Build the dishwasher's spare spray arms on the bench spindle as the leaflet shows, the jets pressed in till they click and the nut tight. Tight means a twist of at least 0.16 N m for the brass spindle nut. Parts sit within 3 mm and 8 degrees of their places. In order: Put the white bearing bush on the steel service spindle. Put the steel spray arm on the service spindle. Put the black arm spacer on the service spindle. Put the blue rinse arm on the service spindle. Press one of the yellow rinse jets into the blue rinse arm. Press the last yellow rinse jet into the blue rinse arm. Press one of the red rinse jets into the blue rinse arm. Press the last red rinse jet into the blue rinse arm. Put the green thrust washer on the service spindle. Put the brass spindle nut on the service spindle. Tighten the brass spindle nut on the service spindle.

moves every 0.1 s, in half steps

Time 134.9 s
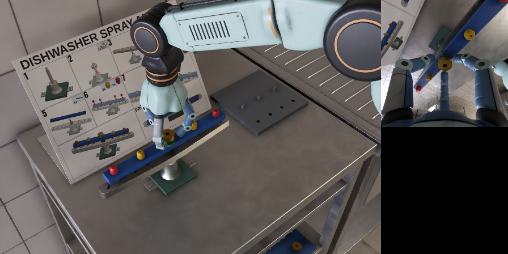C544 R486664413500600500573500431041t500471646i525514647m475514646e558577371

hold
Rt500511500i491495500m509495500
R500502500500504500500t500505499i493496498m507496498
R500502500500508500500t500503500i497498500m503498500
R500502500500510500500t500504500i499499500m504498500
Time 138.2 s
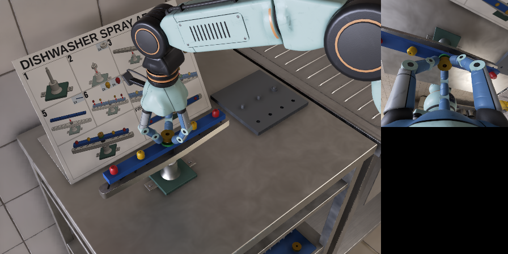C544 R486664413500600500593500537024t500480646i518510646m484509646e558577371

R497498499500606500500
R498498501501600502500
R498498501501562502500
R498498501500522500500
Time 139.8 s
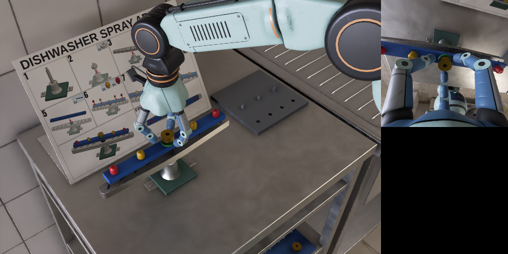C544 R486664413500600500591500541042t500471646i525514647m475514646e558576371

R500500500500394500500
R500500500500394500500
R498500501500396500500
R498500501500396500500
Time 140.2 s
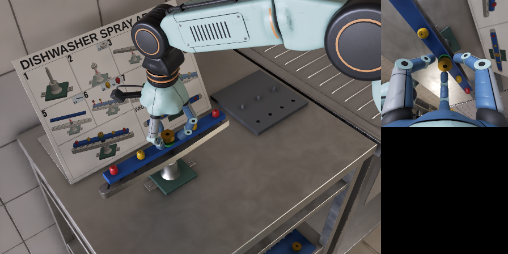C544 R486664413500600500534500594042t500471646i525514647m475514646e558576371

R500500500500394500500
R502500499500394500500
R502500499500394500500
R501500502500394500500
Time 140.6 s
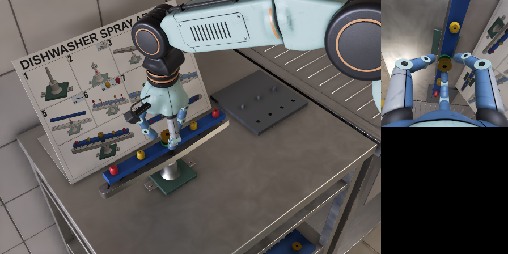C544 R486664413500600500455500589042t500471646i525514647m475514646e558576371

R501500502500394500500
R500500500500394500500
R500500500500396500500
R500498500500394500500
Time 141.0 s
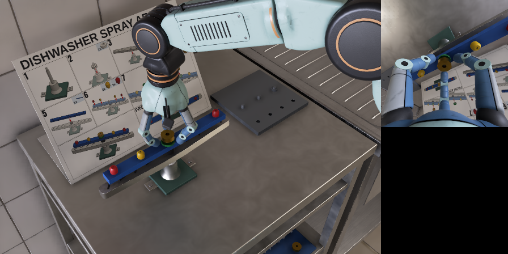C544 R486664413500600500405500530042t500471646i525514647m475514646e558576371

R500500500502394499500
R500500500502394499500
R500500500500394500500
R500500500500394500500
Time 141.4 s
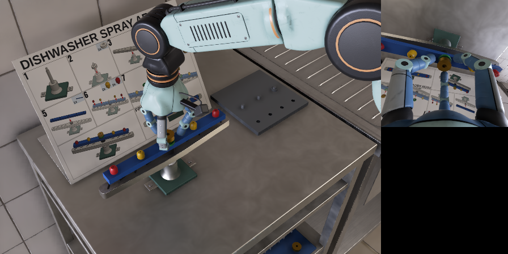C544 R486664413500600500412500452042t500471646i525514647m475514646e558576371

R500500500500394500500
R499498498500396500500
R499498498500394500500
R500500500500394500500
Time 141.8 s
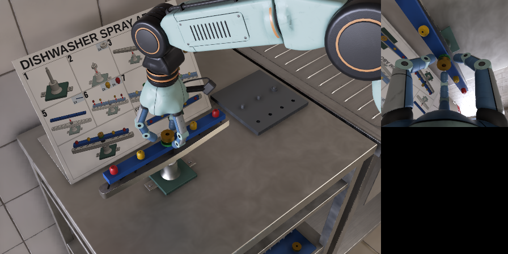C544 R486664413500600500474500404042t500471646i525514647m475514646e558576371

R500500500500394500500
R498500501500394500500
R498500501500394500500
R501502502500400500500
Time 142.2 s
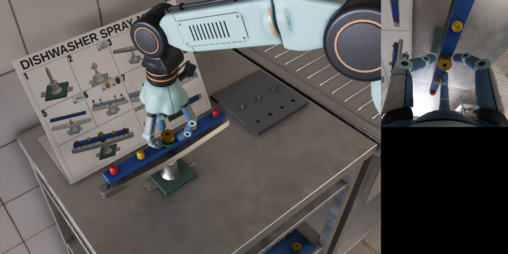C544 R486664413500600500551500414042t500471646i525514647m475514646e558577371

R501500502501438502500
R500500500501478502500
hold
hold
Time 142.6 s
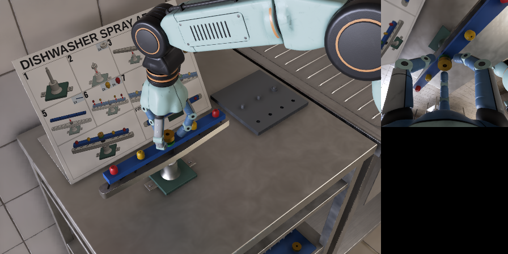C544 R486664413500600500573500432042t500471646i525514647m475514646e558576371

hold
hold
R500500500500504500500t500510500i490495500m510495500
R500498500
R500498500500506500500t500503501i498499500m502499500
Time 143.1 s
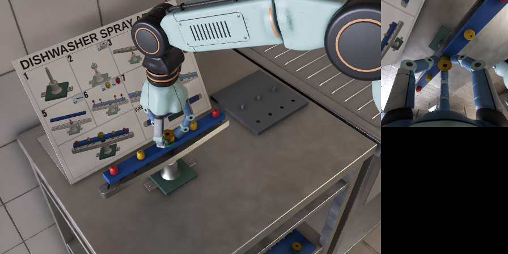C544 R486664413500600500572500430027t500479646i519511647m482511647e558576371

R500500500500510500500t500505498i491495496m508495496
R500500500500518500500t500511495i483490491m515491492
R500500500500530500500t500513494i481489490m517490491
R500500500500560500500
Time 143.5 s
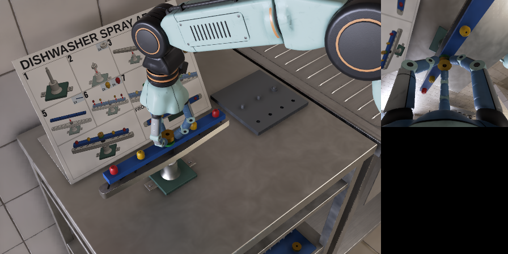C544 R486664413500600500556500417024t500480646i518510646m483510645e558576371

R500500500500590500500
R500502500500604500500t500512494i481490490m516491491
R500502500500606500500t500514493i479489488m519489489
R500502500499606498500t500516492i477488486m521488487
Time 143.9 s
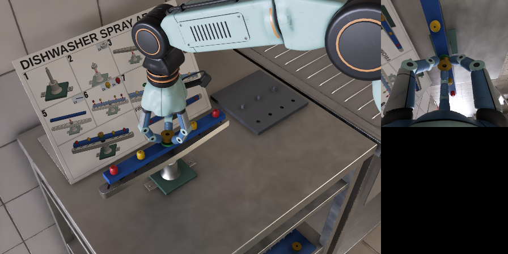C544 R486664413500600500483500402023t500480645i517510646m483509645e558576371

R502502499499608498500t500517491i476487485m522487486
R502500499500608500500
R502500499500608500500
R502500499500606500500t500517491m523487486
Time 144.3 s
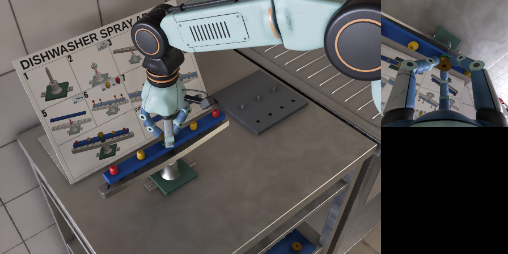C544 R486664413500600500416500445023t500480645i517510646m483509645e558576371

R502500499500606500500
R502500499500608500500t500518491i476486484m524487485
R502500499500606500500
R500500500500606500500
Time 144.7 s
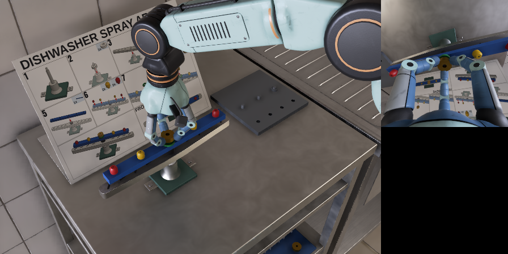C544 R486664413500600500403500523023t500481645i517510646m483509645e558576371

R500500500500608500500
R500500500500608500500
R500500500500606500500
R500500500500606500500
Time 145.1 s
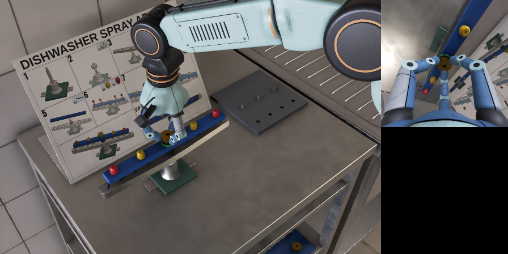C544 R486664413500600500450500586023t500481645i517510646m483509645e558577371

R500500500501606502500
R500500500501606502500
R500500500500606500500
R500500500500606500500
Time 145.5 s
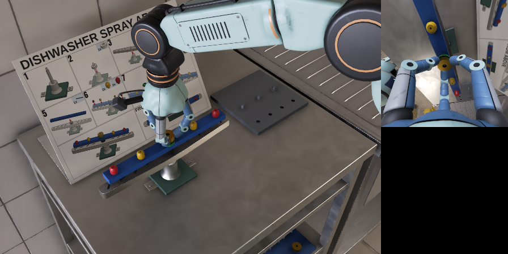C544 R486664413500600500528500596023t500481645i517510646m483509645e558577371

R500500500500608500500
R500500500500606500500
R498500501500608500500
R498500501500608500500
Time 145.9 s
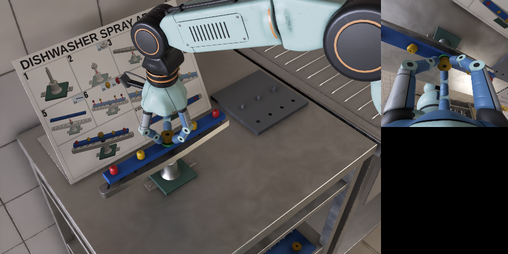C544 R486664413500600500589500546023t500481645i517510646m483509645e558577371

R498500501501606502500
R498500501500608500500
R498500501500598500500
R498502501500562500500
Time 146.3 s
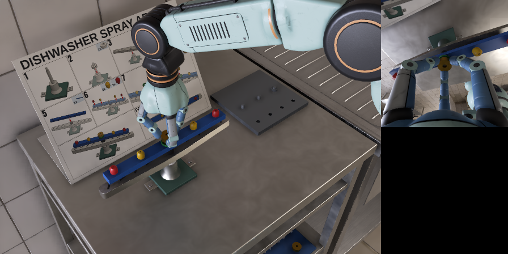C544 R486664413500600500597500474023t500481645i517510646m483510645e558577371

hold
R498500501500504500500
hold
hold
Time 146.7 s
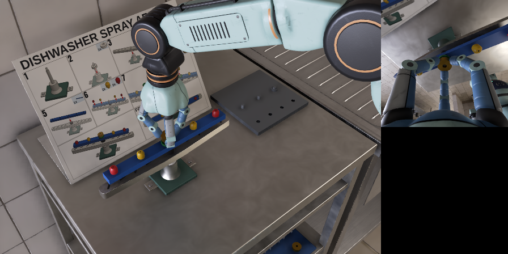C544 R486664413500600500595500470023t500481645i517510646m483510645e558577371

R498500501500496500500t500513494i481489489m519490489
R498500501500494500500t500504498i493496497m507496497
R500500500500492500500t500499500i501500500m499500500
R500500500500490500500t500497500i503501500m498502500
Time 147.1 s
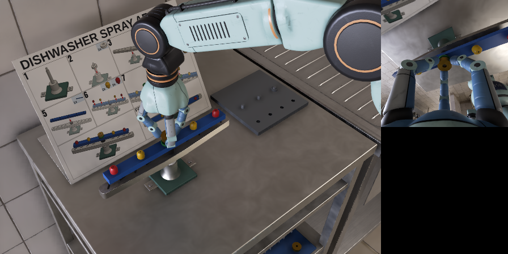C544 R486664413500600500597500474026t500479645i518511646m481510646e558577371

R500500500500480500500t500495500i504502500m496503500
R499500498500464500500t500493500i507503500m495504500
R500500500500434500500t500494501m495503501
R501500502500406500500
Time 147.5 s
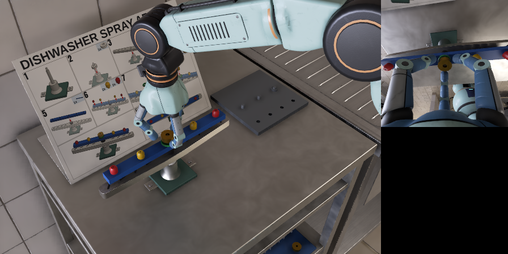C544 R486664413500600500599500512039t500472646i524514646m476513646e558577371

R500500500500392500500
R500500500501392502500
R500500500500392500500
R500500500500392500500
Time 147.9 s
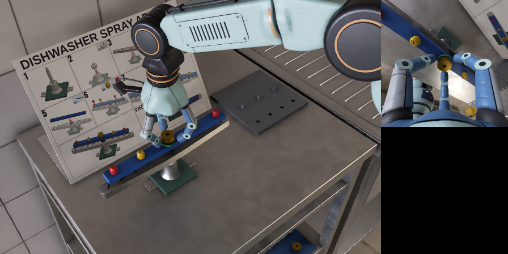C544 R486664413500600500558500581041t500472646i525514646m476514646e558577371

R500500500500392500500
R500498500500392500500
R500498500500390500500
R500500500500392500500
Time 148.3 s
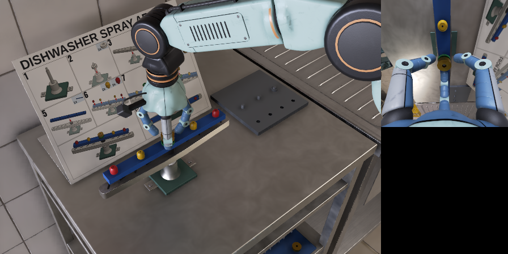C544 R486664413500600500480500598041t500472646i525514646m476514646e558576371

R500500500500392500500
R500500500500394500500
R500500500499392498500
R503500501499392498500
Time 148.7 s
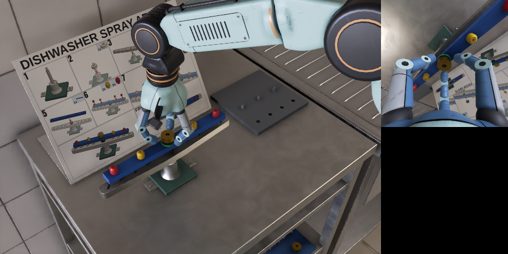C544 R486664413500600500415500552041t500472646i525514646m476514646e558577371

R500502500500392500500
R500502500500400500500
R500500500500438500500
R500500500500478500500
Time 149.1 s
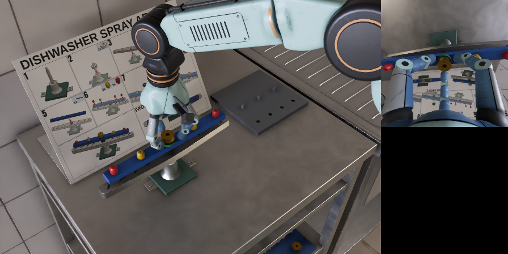C544 R486664413500600500400500496041t500472646i525514646m476514646e558577371

hold
hold
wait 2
R500500500500502500500t500505500i496498500m505497500
R500500500500504500500t500511500i490495500m510494500
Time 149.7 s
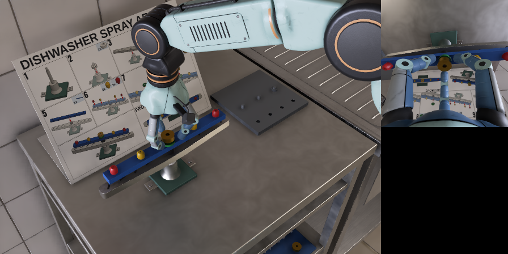C544 R486664413500600500400500496040t500472646i525514646m476514646e558577371

R500500500500506500500t500511500m510494500
R500500500500510500500t500504500i491495500m504498500
R500500500500518500500i500499500
R497500499500530500500t500509496i489493494m513492493
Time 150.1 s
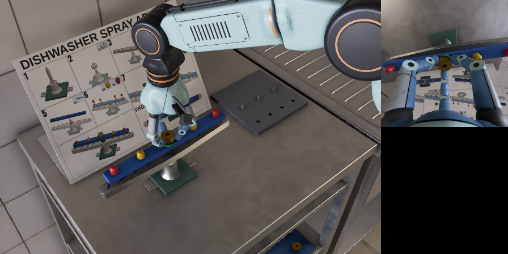C544 R486664413500600500400500505027t500479647i519511648m481511648e558577371

R497500499500556500500t500517491i480489487m522486486
R497500499500582500500t500517492m521487488
R500498500500594500500t500518491i479491488m521486487
R500498500500598500500t500520490i477489487m523485485
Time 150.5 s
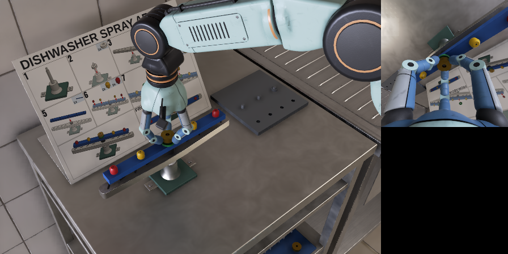C544 R486664413500600500418500557023t500480646i517509646m484510646e558577371

R498498501500598500500t500522488i474488484m526483482
R498498501501600502500t500523488i473487483m527482481
R497498499501598502500
R497498499500596500500i474487483
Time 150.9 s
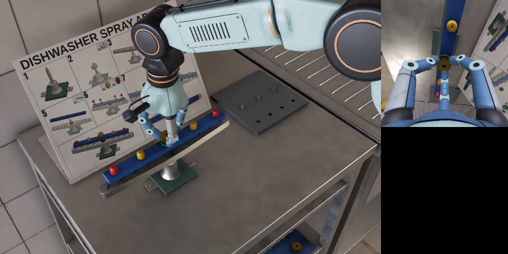C544 R486665413500600500478500598023t500480646i517509645m483510646e558577371

R497498499500598500500m527482481
R497498499500596500500
R497498499501572502500
R498498501501550502500
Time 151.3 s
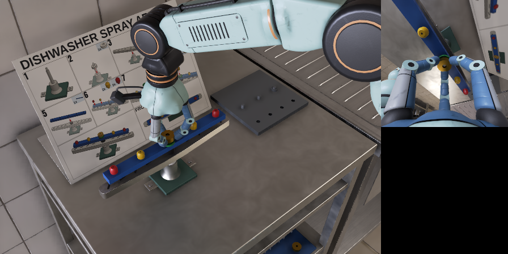C544 R486665413500600500543500590023t500481646i517509645m483510646e558577371

R500498500500540500500
R500498500500540500500i473488483m526480481
R497498499500538500500
R499498498500538500500i472490483m524478481
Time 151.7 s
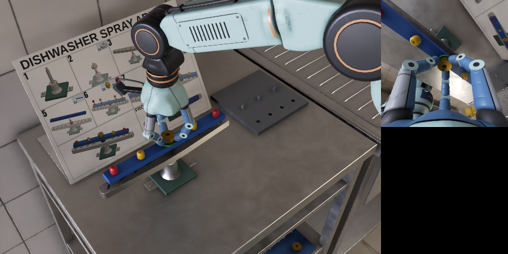C544 R486665413500600500568500573023t500481646i518508645m485512646e558577371

R499498498501540502500
R499498498501538502500i471491483m523476481
R500498500500522500500
R498498501500508500500i470493483m522474481
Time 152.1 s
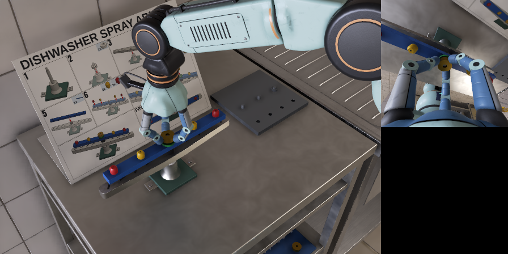C544 R486665413500600500583500555023t500481646i518507646m486513646e558577371

hold
Rm522473480
hold
Ri469494483m521472480
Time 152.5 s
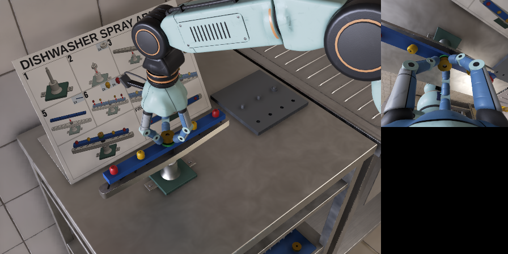C544 R486665413500600500584500554023t500481646i518507646m485513646e558577371

hold
hold
R500498500500510500500i470495483
R500498500500516500500
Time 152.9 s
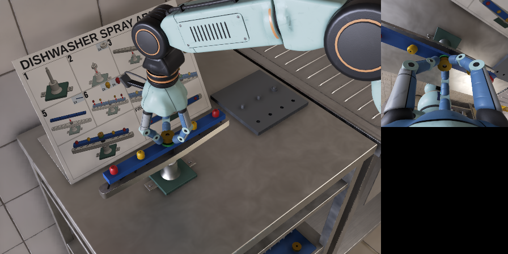C544 R486665413500600500585500552023t500481646i518508646m484511646e558577371

hold
hold
hold
Ri470495483m522473480
R500498500500504500500
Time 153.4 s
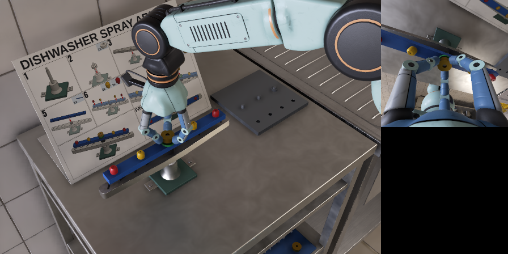C544 R486665413500600500587500549023t500481646i517509646m483510646e558577371

hold
hold
R499498498500514500500
R499498498500524500500
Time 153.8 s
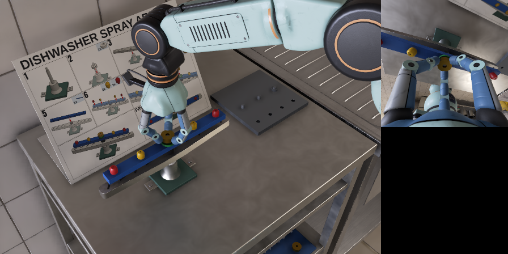C544 R486664413500600500590500544023t500481646i517510646m483509646e558577371

R499498498500530500500
R501498502500530500500i468492481m526483481
R507498500499530498500t501517490i469487480m514507497
R511500495499528498500t500514492i473489483m518509495
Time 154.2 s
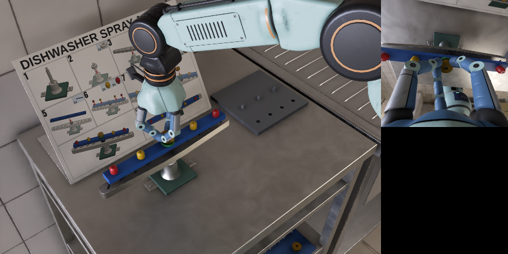C544 R485664414499600500597501524016t500486644i515511645m490488637e558577371

R510500494499518498500t500513493i475491485m517509495
Rt500512493i475493485m516509495
Rt500511494i474494486m515509496
Rt500510495i475494486m514509496
Ri475495486
Rt500509495
Ri476495487
hold
Rt500506497i481496491m509504497
Rt500502499i493499497m503502499
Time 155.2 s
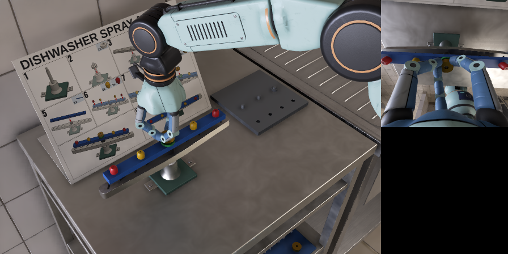C544 R485664414499600500598501519017t500486644i517511646m491489637e558577371

Rt500499500i501501500m499501500
Rt500497500i502502500m497502501
Rt500496500i503504500m496503501
R504502500502500499500t500482501i513509500m477516507
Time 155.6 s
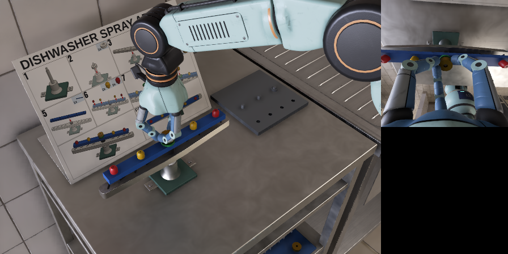C544 R486664413500600500598500518024t500480645i521513647m488489637e558577371

Rt500479501i516509500m474527509
Rt500484501i510505500m473535508
Rt500495501i503501500m489522504
Rm500507502
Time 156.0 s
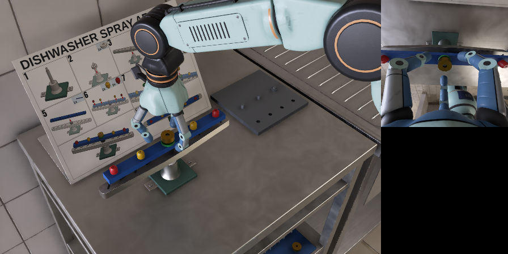C544 R486664413500600500598500519063t500463647i532519647m463521646e558577371

Rt500502500m506498501
Ri499499500
hold
hold
R500498500
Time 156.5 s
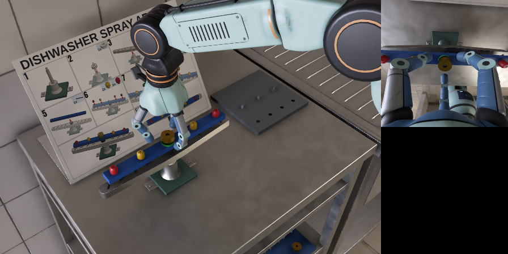C544 R486664413500600500598500519056t500464646i531518647m469518647e558577371

R500488500
R501474502
R501458502
R503444501
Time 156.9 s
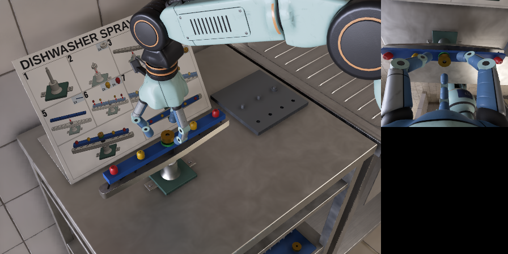C544 R486659414500600500598500519056t500464646i531518647m469518647e559575370

R502432499
R499424498
R499426498
R499436498
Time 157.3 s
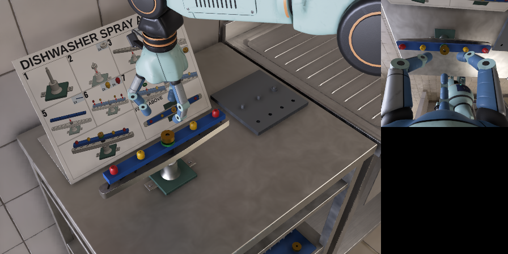C544 R486643413500600500598500519056t500464646i531518647m469518647e561573369

R499456498
R499474498
R499488498
R500496500
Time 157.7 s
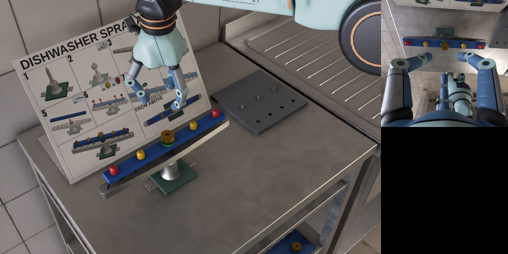C544 R486636413500600500598500519056t500464646i531518647m469518647e561573368

hold
hold
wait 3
R500502500
hold
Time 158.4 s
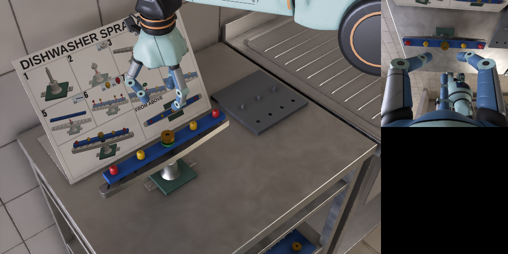C544 R486636413500600500598500519056t500464646i531518647m469518647e561573368

hold
hold
hold
hold
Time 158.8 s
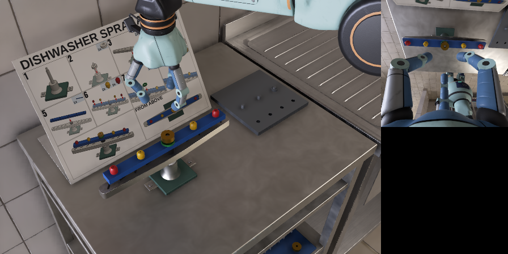C544 R486636413500600500598500519056t500464646i531518647m469518647e561573368

hold
hold
hold
hold
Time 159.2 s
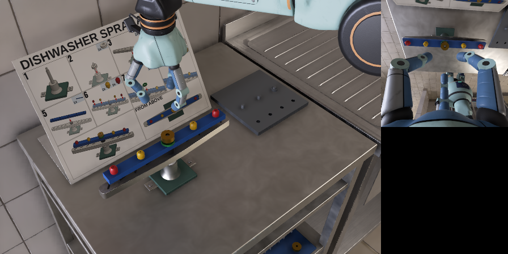C544 R486636413500600500598500519056t500464646i531518647m469518647e561573368

done
